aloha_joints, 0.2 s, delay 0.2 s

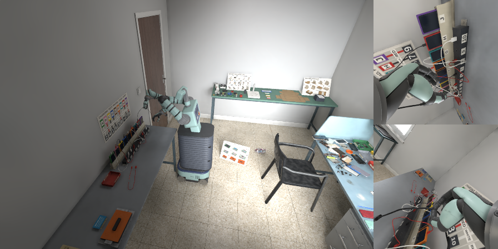R joints 111 13 -31 58 112 -88 9, 533 188 1149, 4 32 -95, 10 94 32, 0, tips 15 31 91, 16 43 92, 6 37 54. L joints 148 26 -122 117 131 -121 127, 452 138 971, -4 87 -49, -100 -5 0, 29, tips 12 -19 105, 18 -60 105, 3 -60 105. Torso joints 155. Base. Camera -266 1883 2147, 16 -82 -55, -98 -19 -1
[2.580, 0.452, -2.123, 2.050, 2.291, -2.113, 2.209, 0.36, 0.012, -0.019, 0.105, 0.018, -0.060, 0.105, 0.003, -0.060, 0.105, 1.936, 0.219, -0.543, 1.017, 1.960, -1.542, 0.162, 0.00, 0.015, 0.031, 0.091, 0.016, 0.043, 0.092, 0.006, 0.037, 0.054, 0.155, 0.000, 0.000, 0.000]

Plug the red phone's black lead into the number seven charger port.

[2.587, 0.561, -2.038, 1.988, 2.239, -2.189, 2.045, 0.36, 0.013, -0.019, 0.104, 0.018, -0.060, 0.105, 0.003, -0.060, 0.105, 1.943, 0.202, -0.510, 0.922, 1.918, -1.495, 0.006, 0.00, 0.015, 0.036, 0.089, 0.017, 0.038, 0.089, 0.005, 0.038, 0.054, 0.154, 0.000, 0.000, 0.000]
